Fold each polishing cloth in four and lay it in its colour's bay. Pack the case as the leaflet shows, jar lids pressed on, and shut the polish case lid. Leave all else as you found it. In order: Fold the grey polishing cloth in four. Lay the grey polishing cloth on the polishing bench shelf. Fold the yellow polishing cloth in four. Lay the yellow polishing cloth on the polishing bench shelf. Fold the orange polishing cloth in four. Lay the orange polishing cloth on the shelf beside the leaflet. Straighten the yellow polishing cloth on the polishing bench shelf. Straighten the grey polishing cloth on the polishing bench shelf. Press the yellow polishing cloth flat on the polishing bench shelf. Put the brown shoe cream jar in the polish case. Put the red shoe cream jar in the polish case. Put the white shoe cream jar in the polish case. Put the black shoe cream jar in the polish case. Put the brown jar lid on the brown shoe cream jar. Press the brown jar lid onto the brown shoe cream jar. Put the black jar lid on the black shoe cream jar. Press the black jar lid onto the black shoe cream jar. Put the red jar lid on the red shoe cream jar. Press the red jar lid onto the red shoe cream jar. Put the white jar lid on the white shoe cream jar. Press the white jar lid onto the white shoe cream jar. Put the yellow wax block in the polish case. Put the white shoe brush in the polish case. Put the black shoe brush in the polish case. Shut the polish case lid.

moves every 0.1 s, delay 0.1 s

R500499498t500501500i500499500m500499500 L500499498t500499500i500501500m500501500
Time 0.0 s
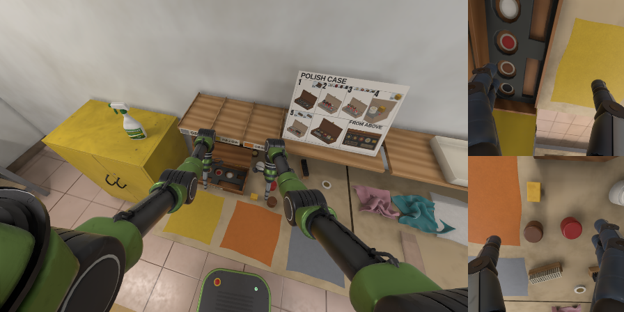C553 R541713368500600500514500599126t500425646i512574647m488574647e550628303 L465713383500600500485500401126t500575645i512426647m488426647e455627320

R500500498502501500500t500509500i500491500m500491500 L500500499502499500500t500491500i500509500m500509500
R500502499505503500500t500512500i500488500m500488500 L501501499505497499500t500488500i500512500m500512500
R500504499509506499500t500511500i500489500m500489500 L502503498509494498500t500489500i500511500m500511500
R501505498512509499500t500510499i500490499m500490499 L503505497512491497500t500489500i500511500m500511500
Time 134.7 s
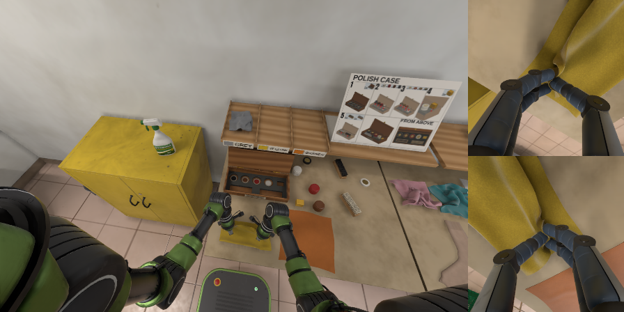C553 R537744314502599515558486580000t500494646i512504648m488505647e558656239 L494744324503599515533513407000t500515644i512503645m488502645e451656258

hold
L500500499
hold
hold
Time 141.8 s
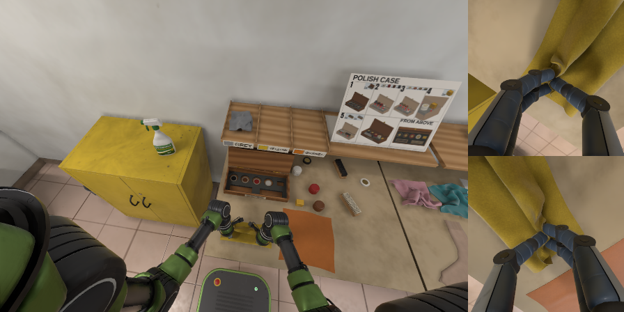C553 R536745312504596528555475580000t500494646i512504648m488505647e559656231 L494744321505596527530525408000t500515644i512503645m488502645e448656251

R503499502499502501500t500493499i500508499m500508500 L498500503498498500500t500504500i500487501m500487502
R504498503498504501500t500480500i500523500m500521500 L497499505497496500500t500515501i500474502m500476502
R504496504497505501500t500474500i500528499m500527500 L497497505497496500500t500520502i500468502m500471502
R504494504497505501500t500477500i500524500m500523500 L497495505497495500500i500474501m500474501
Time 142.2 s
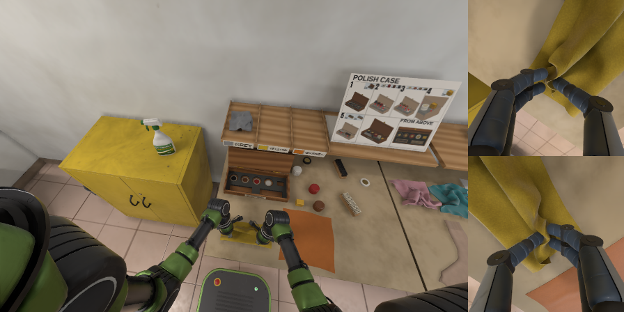C553 R537744313504596526557477579015t500483646i512515647m488515647e559656232 L493744322504597525532523408017t500522644i512489646m488488646e448656252

R504493504497504501500t500487499i500513499 L497494505498496499500i500484500
R504492504498504501500 L497493504498496499500t500503500
R504491504499504501500 L497492503498496499500
R503491503499503501500 L498492503498496500500
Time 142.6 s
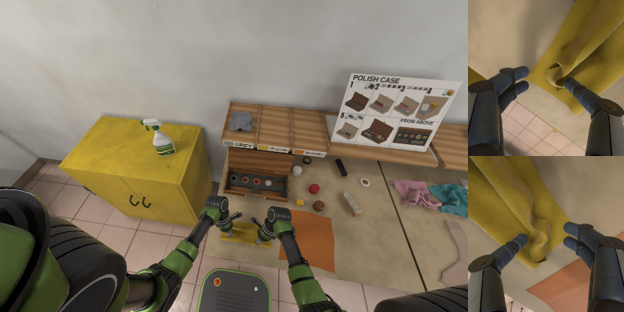C553 R538742314504597523561480577050t500466645i512533647m488533647e559656234 L492743324504597523536520409049t500534645i512468647m488468647e449656253

R503491503499503501500 L498492503498497500500
R503492502 L498493503499497500500
R504492501499503501500 L498494502
R510488501502504501500 L498494501499497499500
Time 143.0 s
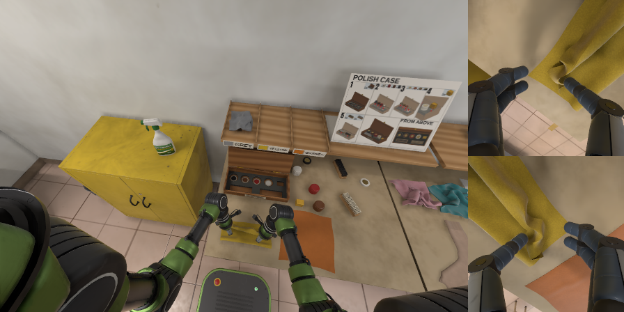C553 R539740315503598522564481575050t500466645i512533647m488533647e559656234 L492740325503598521540518410050t500534645i512467647m488467647e449656254

R519483500505506501500 L497493499499495499500
R531476499509509501500 L496491499500492498500
R542471498511510501500 L495490499500490498500
R550471497512511501500 L494489499500489498500
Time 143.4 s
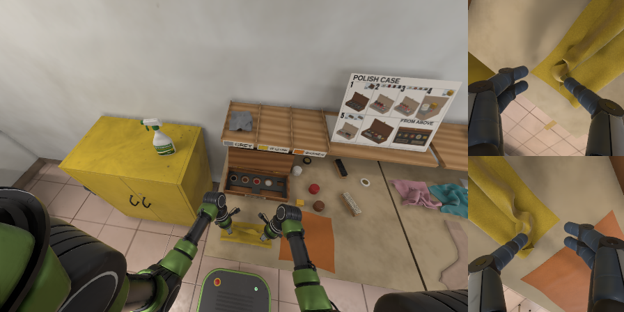C553 R546734315503596527569478569050t500466645i512533647m488533647e559656230 L491738325504598521546517413050t500534645i512467647m488467647e449656253

R556474496511510501500 L494489499500489498500
R561478495510509501500 L494488499500489498500
R564480495509508501500 L494488499500489497500
R565482494508507501500 L494488499500488497500
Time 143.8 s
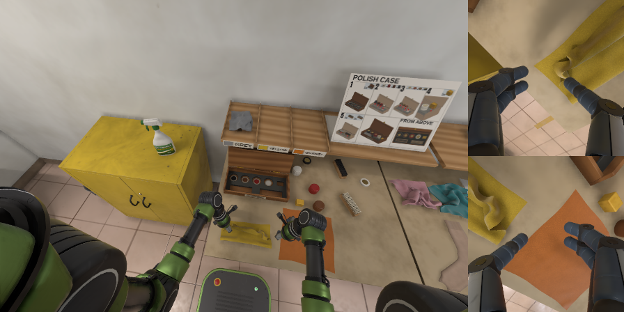C553 R564726315505592538577472558050t500466645i512533647m488533647e555655222 L489734326503598521556515419050t500534645i512467647m488467647e448656250

R565484493507507501500 L494488499500488497500
R566486493507507501500 L494488499499489498500
R566487493507507501500 L494488499499489498500
R557489493506505501500 L495490499500491498500
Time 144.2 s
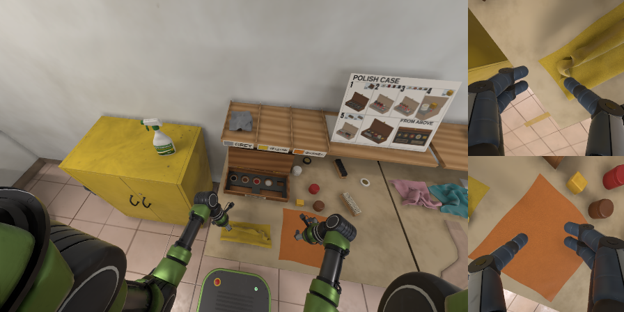C553 R583721314505589544581470550050t500466645i512533647m488533647e550655224 L487731325504598521566513426050t500534645i512467647m488467647e447656247

R544491493505504500500 L496493498500493498500
R528494496 L497496498500495499500
R514497497
hold
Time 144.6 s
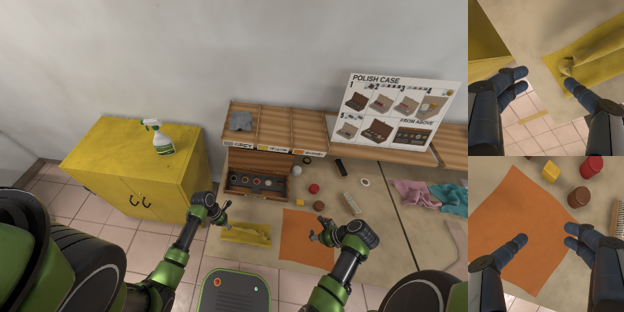C553 R599718312507586550584468544050t500466645i512533647m488533647e551655230 L486729325504598521573511432050t500534645i512467647m488467647e446656245

hold
hold
hold
L504501497499504501500
L508503493498507502500
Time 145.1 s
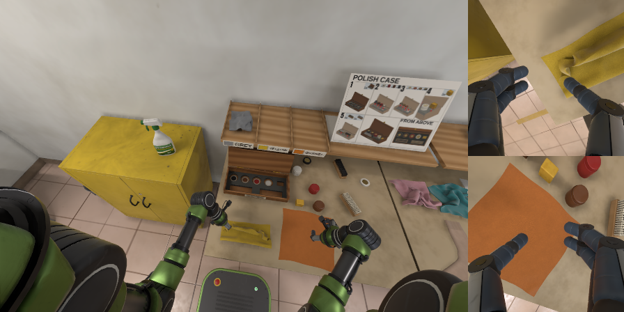C553 R600718312507586550584467544050t500466645i512533647m488533647e551656230 L486729325504598520573511433050t500534645i512467647m488467647e446656244

L513506489496512502500
L516509486494515503500
L519511484493517503500
L521512484493517503500
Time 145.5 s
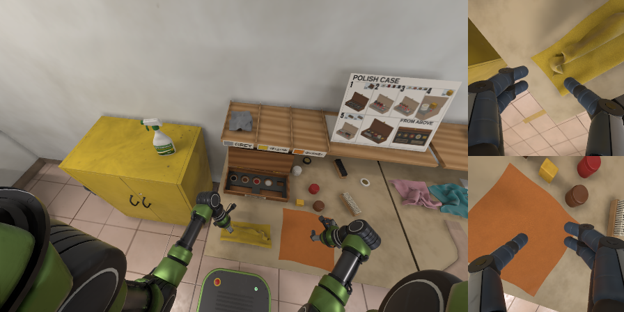C553 R600718312508586550584467544050t500466645i512533647m488533647e551656230 L490731322503599516563510423050t500534645i512467647m488467647e447656247

L519514485493516503500
L517515486493515503500
L514518488493513503500
L512521491494511502500
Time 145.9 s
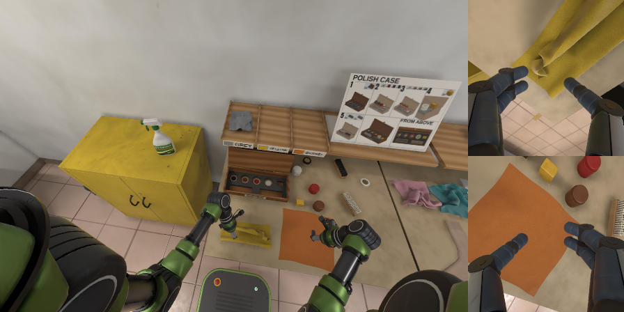C553 R600718312508586550584467544050t500466645i512533647m488533647e551656230 L495735318502600508550506414050t500534645i512467647m488467647e449656253

L508525493495508501500
L506527496496505501500
L503524497
L501519498
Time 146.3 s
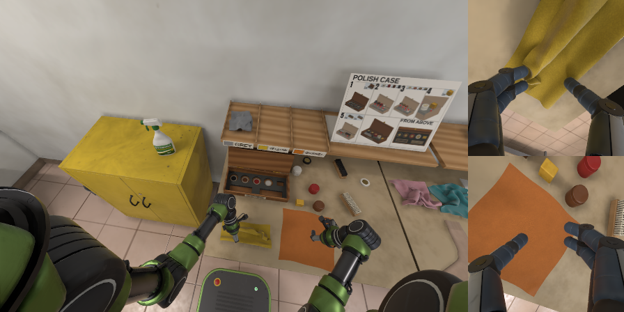C553 R600718312508586550584467544050t500466645i512533647m488533647e551656230 L499744315500600502540502408050t500534645i512467647m488467647e452656259

L500511499
hold
hold
Li500499500
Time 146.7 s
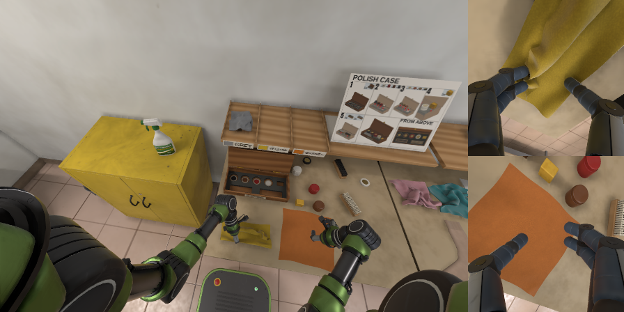C553 R600718312508586550584467544050t500466645i512533647m488533647e551656230 L499747315500600501540501408050t500534645i512467647m488467647e454656262

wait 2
Li500491501m500491501
hold
Li500491501
Li500491500m500491500
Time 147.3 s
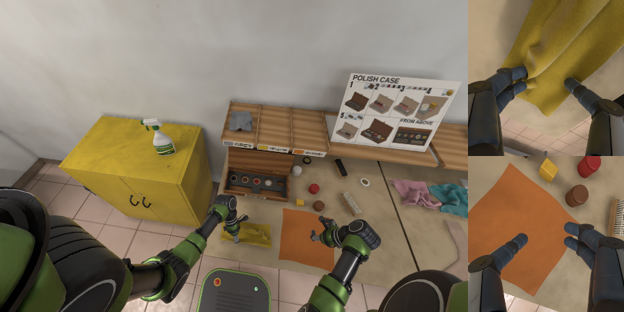C553 R600718312507586550584467544050t500466645i512533647m488533647e551656231 L499747315500600501540501408053t500534645i512464647m488464647e454656262

L499503499i500491500m500491500
Li500491500m500491500
L499503499i500491500m500491500
Li500492500m500492500
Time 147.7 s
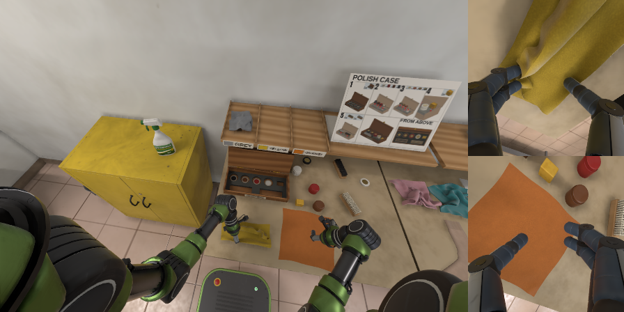C553 R600718312507586550584467544050t500466645i512533647m488533647e551656231 L499747315500600501540501408060t500534645i512457647m488457647e454656262

Li500493500
Lm500495500
Li500495500m500496500
Li500495500
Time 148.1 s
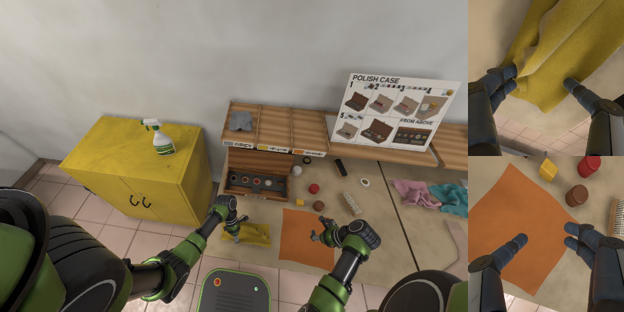C553 R600718312507586550584467544050t500466645i512533647m488533647e551656231 L500747315500600501540501408065t500533645i512453647m488450647e454656262

Lm500497500
hold
Lm500497501
Li500493501m500495501
hold
Li500494501m500494501
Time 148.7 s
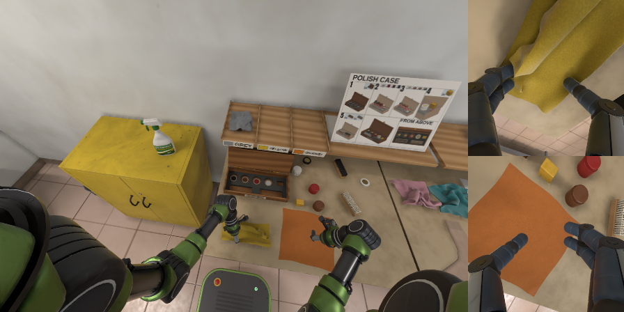C553 R600718312507586550584467544050t500466645i512533647m488533647e551656231 L500747315500600501540501408069t500533645i512449647m488446648e454656262

Li500494500m500494500
L498502500i500493500m500494500
Li500493500m500494500
Lm500494500
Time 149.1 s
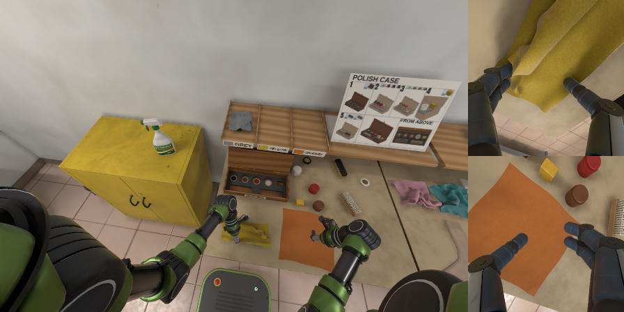C553 R600718312507586550584467544050t500466645i512533647m488533647e551656231 L499747315500600502540501408073t500533645i512447648m488440648e454656262

L499502499500500500500i500493500m500494500
Li500493500m500494499
Lm500494499
Li500492499m500495499
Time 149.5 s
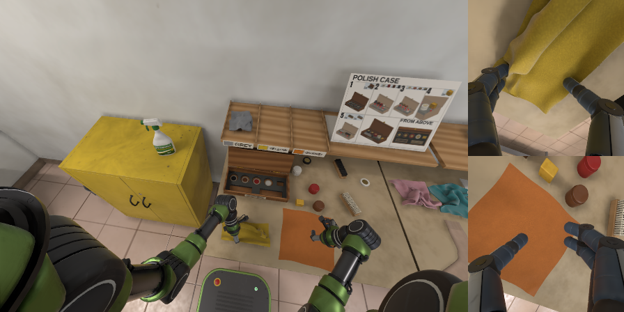C553 R600718312507586550584467544050t500466645i512533647m488533647e551656230 L499747315500600502539502408079t500533645i512441648m488432648e454656262

Li500493500m500494499
Li500493499m500494498
Li500494499m500495498
Li500494499
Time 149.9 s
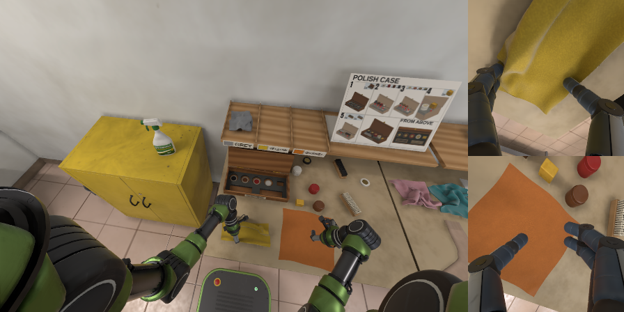C553 R600718312507586550584467544050t500466645i512533647m488533647e551656230 L500747315500600501539501408086t500533645i512434648m488425646e454656262

hold
Li500495499m500499500
Li500495499
Li500495499
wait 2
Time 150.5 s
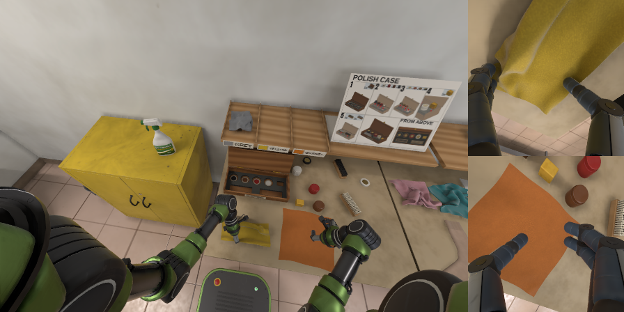C553 R600718312507586550584467544050t500466645i512533647m488533647e551656230 L500747315500600501539501408092t500533645i512424646m488423645e454655262

L499495499501499500500
L499488499502498500500
L500480499502495500500
L501475499502493499500
L504475499502490499500
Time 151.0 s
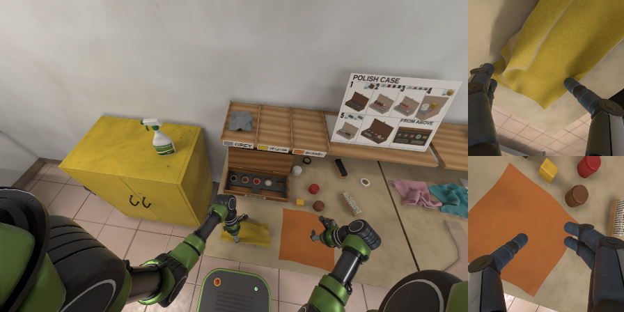C553 R600718312507586550584467544050t500466645i512533647m488533647e551656230 L499743315500600502542502409094t500534645i512423646m488423645e452656260

L505478499501487499500
L508481500501484499500
L508483500501482499500
L509485499501481499500
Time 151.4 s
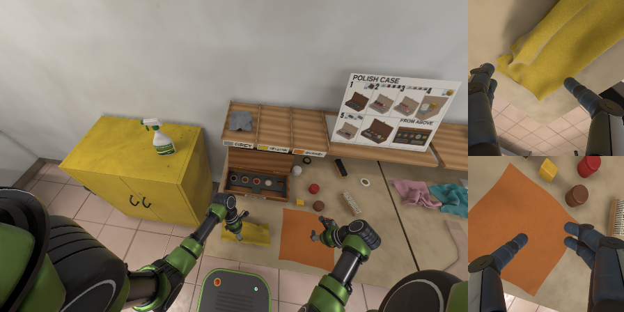C553 R600718312507586550584467544050t500466645i512533647m488533647e551656230 L502736315501600504555503417094t500534645i512423646m488423645e450656256

L509486499501480499500
L509487499500479499500
L509487499500479498500
L510487500501480498500
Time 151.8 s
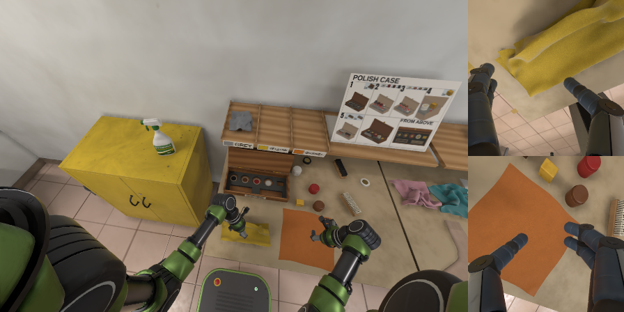C553 R600718312507586550584467544050t500466645i512533647m488533647e551656230 L504732315500600505573503431094t500534645i512423646m488423645e448656253

L510487500501481498500
L508489500500483499500
L506491499500487499500
hold
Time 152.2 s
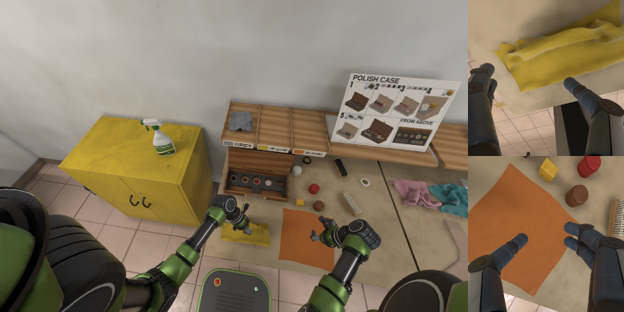C553 R600718312507586550584467544050t500466645i512533647m488533647e551656230 L508728316501600505585502448094t500534645i512423646m488423645e447656250

L501497499501496500500
hold
hold
hold
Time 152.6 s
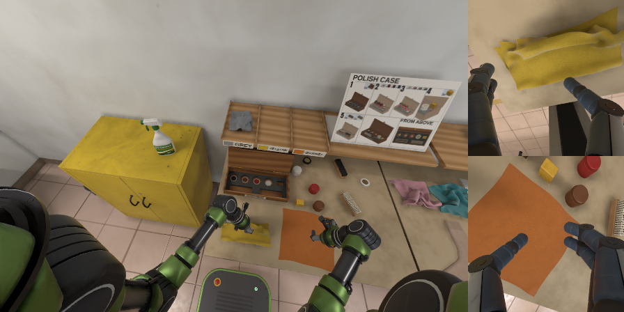C553 R600718312507586550584467544050t500466645i512533647m488533647e551656230 L508727316501600506588502452094t500534645i512423646m488423645e446656249

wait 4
L499500499
hold
hold
L495503500499497500500t500495500i500512501m500512501
L491507501499494500500i500515501m500515501
L485511502498490500500t500495500m500514501
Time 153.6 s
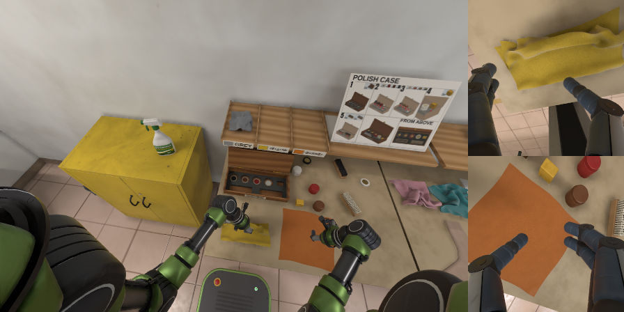C553 R600718312507586550584467544050t500466645i512533647m488533647e551656230 L507727316500600505589502454086t500532645i512429647m488429646e446656249

L481514503498488500500t500495500i500511500m500512500
L479515504498486499500t500495500i500511500m500512500
L478516504498485499500i500511500m500512500
L479517505499485500500t500498500i500511500m500512500
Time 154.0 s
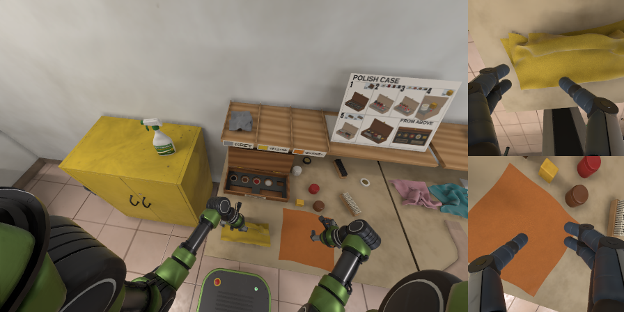C553 R600718312507586550584467544050t500466645i512533647m488533647e551656230 L503731317500600503593501464067t500527645i512442647m488443647e446656248

L480517505499486500500i500511500m500512500
L482519504499488500500i500512500m500512500
L485520503499491500500i500512500m500512500
L489523501499494500500i500512500m500512500
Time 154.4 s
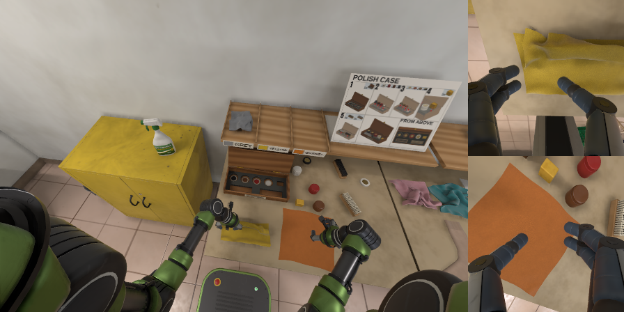C553 R600718312507586550584467544050t500466645i512533647m488533647e551656230 L496738319500600501598500480050t500525645i512457647m488459647e446656246

L492524501500496501500i500512500m500512500
L496521500i500512500m500512500
L498516500t500498500i500501500m500501500
L499510499t500491498i500505499m500505499
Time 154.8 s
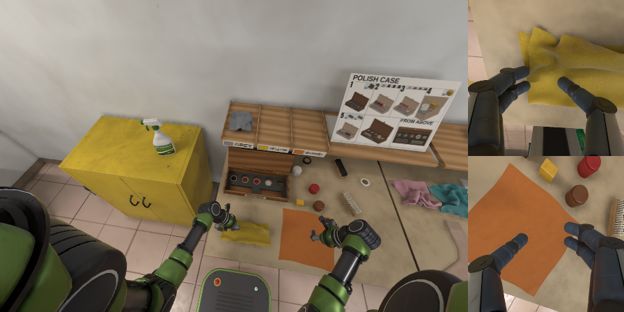C553 R600718312508586550584467544050t500466645i512533647m488533647e551656230 L493745319500600500599500485037t500525645i512470647m488472647e447656247

Lt500499500i500502500m500501500
Lt500495498i500508499m500507499
Lt500491497i500511498m500511498
L500501499500500499500t500491497m500510498
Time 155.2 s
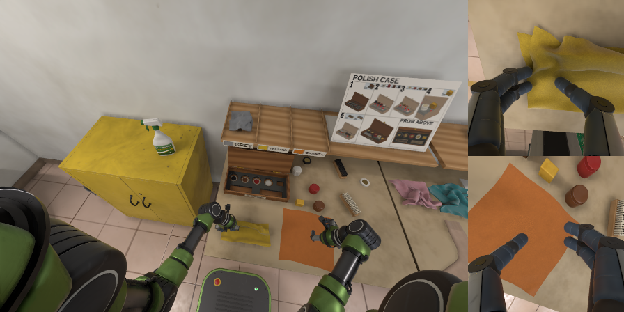C553 R600718312508586550584467544050t500466645i512533647m488533647e551656230 L493747319499600501599501485028t500520644i512474646m488475646e447656248

Lt500495499i500505499m500505499
Lt500500501m500501501
Lt500502502i500500501
Lt500502502i500499501
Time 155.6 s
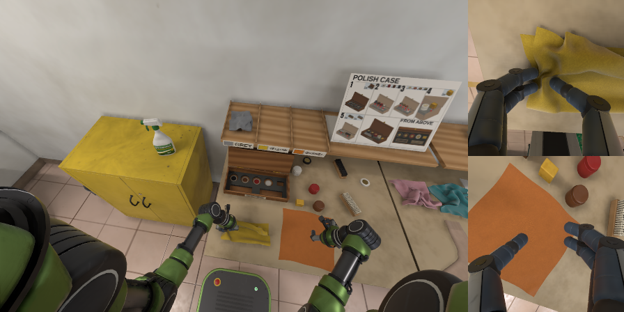C553 R600718312507586550584467544050t500466645i512533647m488533647e551656230 L493747319500600500599500485015t500514643i512481645m488482645e447656248

Lt500498500i500502500m500502500
Lt500496499i500504500m500503500
Lt500495498i500504499
Lt500496499i500504499m500504500
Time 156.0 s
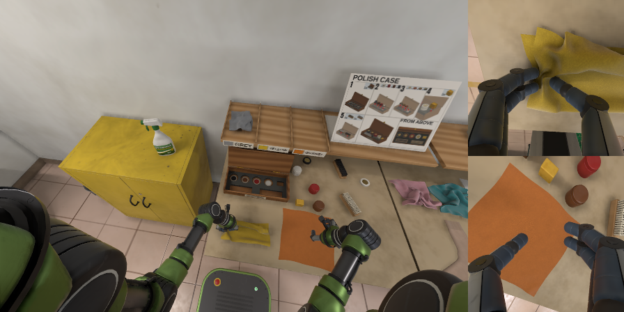C553 R600718312508586550584467544050t500466645i512533647m488533647e551656230 L493747319500600501599500485012t500513643i512483645m488483645e447656248

hold
Lt500498500i500502500
Lt500498500i500502500m500502500
Lt500498500i500502500m500502500
Lt500498500i500502500m500502500
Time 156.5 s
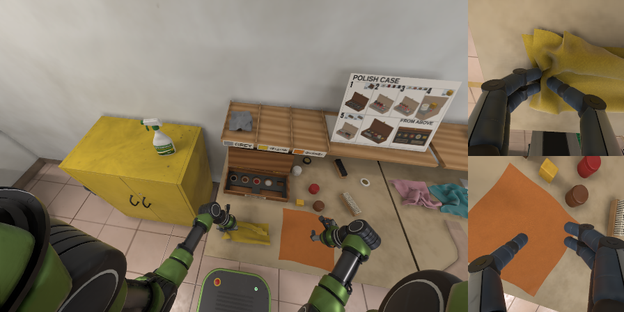C553 R600718312507586550584467544050t500466645i512533647m488533647e551656230 L493747319500600500599500485006t500509643i512486645m488487645e447656248

Li500502500m500502500
Lt500497499i500503500m500502500
Lm500502500
Lm500502500
Lt500497499i500503499
Lm500502499
Lt500498500m500502500
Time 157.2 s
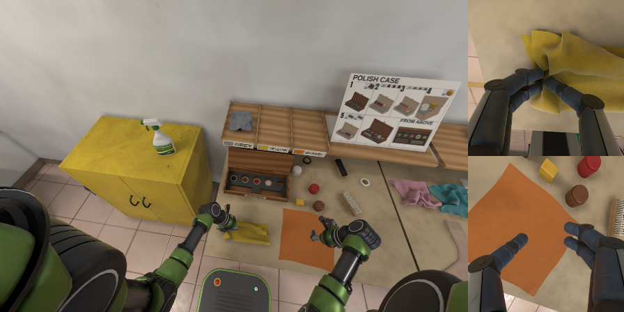C553 R600718312507586550584467544050t500466645i512533647m488533647e551656230 L493747319500600500599500485001t500507642i512488645m488489645e447656248

hold
L500499499i500502500
L500494498
L501488498t500497499m500503499
L502480499i500503499
L503473499
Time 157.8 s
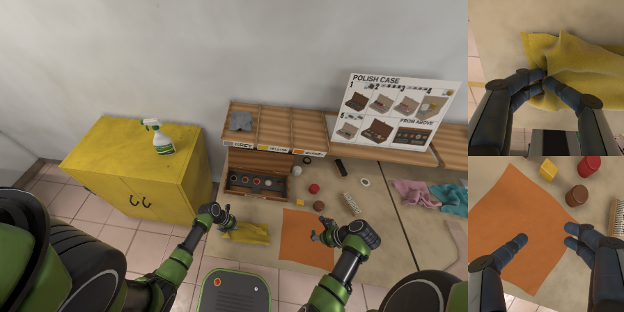C553 R600718312507586550584467544050t500466645i512533647m488533647e551656230 L493746319500600500599500485000t500506643i512489645m488490645e447656247

L503469499m500503499
L503467498
L502468498
L501468499
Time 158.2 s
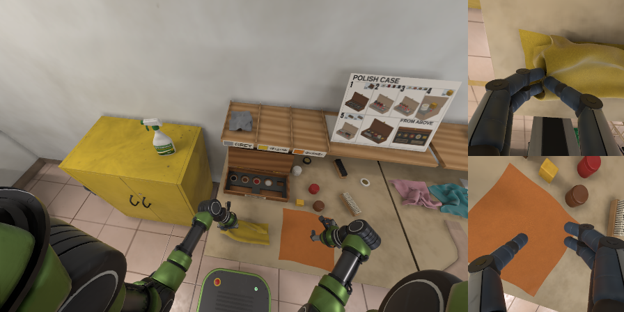C553 R600718312507586550584467544050t500466645i512533647m488533647e551656230 L494737319500600501599500485000t500506643i512489645m488490645e445656245

L501468499
L501468499
L500467499
L499467500
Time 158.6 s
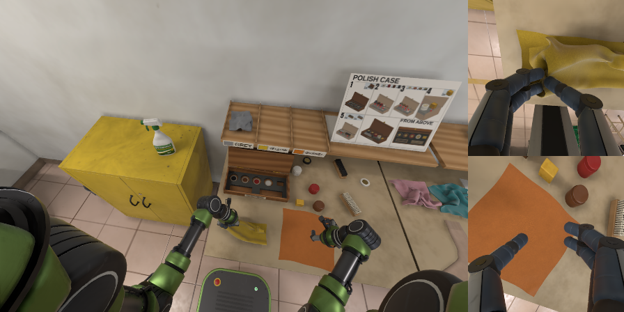C553 R600718312507586550584467544050t500466645i512533647m488533647e551656230 L495726319500600501599500485000t500506643i512489645m488490645e444655243

L498467501
L497467501
L495467501
L494468501
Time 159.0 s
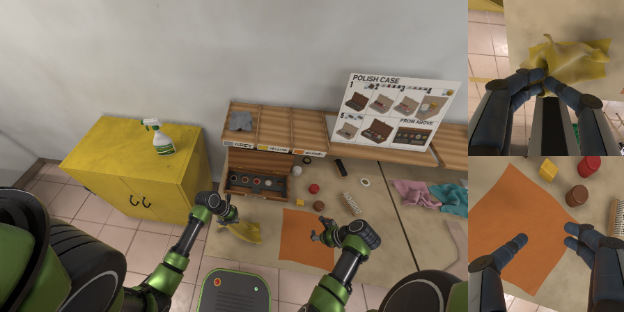C553 R600718312507586550584467544050t500466645i512533647m488533647e551656230 L495716319500600501599500485000t500506643i512489645m488490645e444655242

L493469500
L493469500
L492469499
L492469499
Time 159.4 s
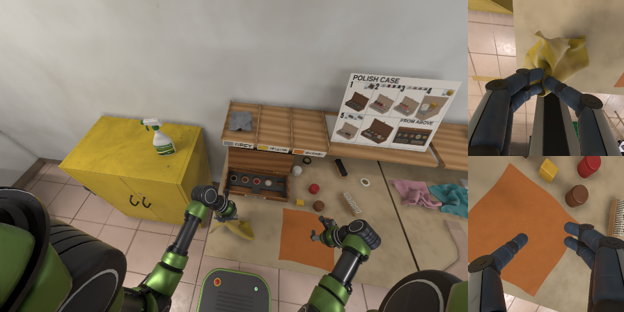C553 R600718312507586550584467544050t500466645i512533647m488533647e551656230 L493706320500600501599500485000t500506643i512489645m488490645e444655241

L491470500
L491470501
L491469502
L492469502
